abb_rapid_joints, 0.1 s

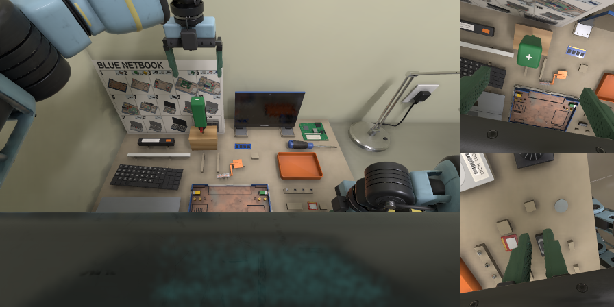R joints 89 73 -111 138 -118 71 -16, 261 -303 888, 0 1 -100, -100 7 0, 16. L joints 111 11 -89 56 -83 98 -134, 579 90 1143, 0 0 -100, 0 -100 0, 110. Torso joints 502. Base. Head 0 54. Camera 107 0 1417, 58 0 -81, 0 -100 0
T_ROB_R: MoveAbsJ [89.0,73.3,-111.1,137.5,-117.9,70.9,-16.3], vmax, fine, tool0;
T_ROB_R: g_MoveTo 15.7;
T_ROB_L: MoveAbsJ [111.5,10.9,-88.8,55.8,-83.4,98.1,-134.4], vmax, fine, tool0;
T_ROB_L: g_MoveTo 110.0;
Set_torso [502.2];
Set_base [0.0,0.0,0.0];
Set_head [-0.1,54.4];

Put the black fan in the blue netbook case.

T_ROB_R: MoveAbsJ [88.9,83.5,-111.4,136.1,-116.1,68.3,-27.3], vmax, fine, tool0;
T_ROB_L: MoveAbsJ [111.3,10.8,-88.9,55.5,-83.4,98.1,-134.6], vmax, fine, tool0;
Set_base [0.0,0.1,0.0];
